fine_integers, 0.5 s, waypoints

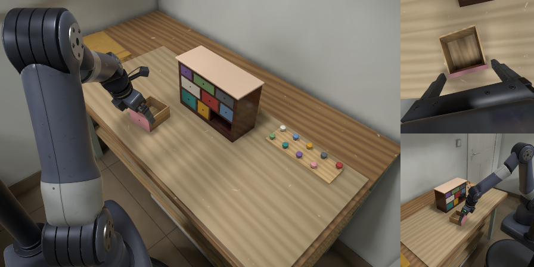R 337 384 73, 32 11 -94, 33 -94 0, 110. Base. Camera 116 -354 747, 37 59 -72, 85 -52 1
33710,38380,7288,-29980,-5160,-5251,11000,0,0,0

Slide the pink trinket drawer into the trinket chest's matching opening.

33707,38329,5559,-29939,-5059,-5367,11000,16,-86,7
